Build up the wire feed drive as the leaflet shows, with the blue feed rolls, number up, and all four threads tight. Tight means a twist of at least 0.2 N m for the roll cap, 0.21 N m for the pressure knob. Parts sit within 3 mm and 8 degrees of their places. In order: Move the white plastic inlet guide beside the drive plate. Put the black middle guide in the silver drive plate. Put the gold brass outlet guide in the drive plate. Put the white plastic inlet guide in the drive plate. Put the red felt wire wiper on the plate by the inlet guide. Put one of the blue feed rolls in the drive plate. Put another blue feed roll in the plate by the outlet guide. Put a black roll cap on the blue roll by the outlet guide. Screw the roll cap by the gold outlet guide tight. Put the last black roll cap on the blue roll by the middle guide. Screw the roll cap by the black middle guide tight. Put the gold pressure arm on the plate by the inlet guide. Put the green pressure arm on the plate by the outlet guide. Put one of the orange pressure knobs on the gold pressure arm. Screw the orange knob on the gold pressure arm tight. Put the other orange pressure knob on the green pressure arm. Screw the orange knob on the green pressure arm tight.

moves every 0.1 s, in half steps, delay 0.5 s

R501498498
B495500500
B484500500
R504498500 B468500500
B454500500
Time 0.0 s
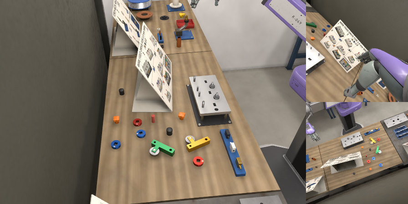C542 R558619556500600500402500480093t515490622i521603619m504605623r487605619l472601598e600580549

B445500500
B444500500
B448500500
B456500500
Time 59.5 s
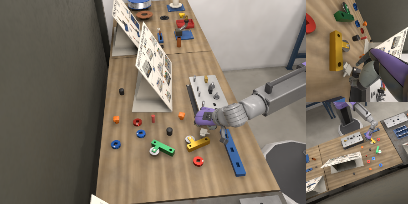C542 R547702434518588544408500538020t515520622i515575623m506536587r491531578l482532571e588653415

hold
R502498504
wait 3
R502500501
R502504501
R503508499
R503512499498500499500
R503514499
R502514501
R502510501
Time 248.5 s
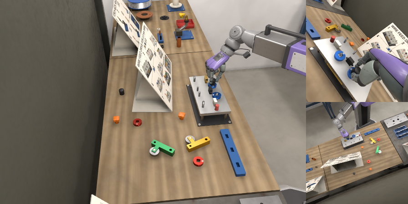C542 R565684490501600499405500468001t515533622i516567623m507532571r492529565l483531557e606631481

R501498503502574501500t501508497
R501498505503566499500
R501498505503564499500
R502498504503550499500
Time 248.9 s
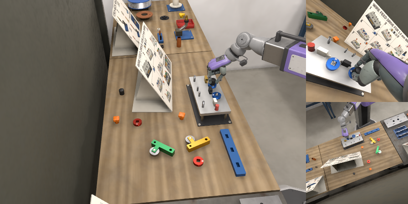C542 R565684488500600498403501526000t515538620i517565623m507533570r492529564l483531556e608631465

R506498506501526498500
R509498505
R510496506501502498500
hold
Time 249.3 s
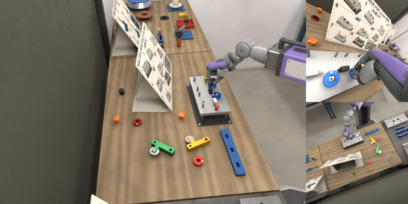C542 R563684487499600498427500568000t516542619i518562622m507533570r492529564l483531556e604631454

hold
Rt499497501i499499500m500500504r499500503l500500502
Rt498486503i498507501m499501511r499501506l500500506
Rt498480503i497512501m499502510r499502512l500501509
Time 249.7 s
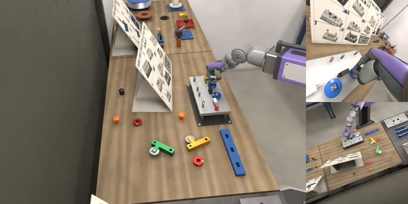C542 R562684487498600499439500579000t517544618i518559622m507533570r492529564l483531556e602631452

Ri498513501m500503509l500500507
R509498505t500491501i497514501m500503508r500502506l500500504
Ri497512500r500501503l499501506
Ri496507499
Ri499501499l500501504
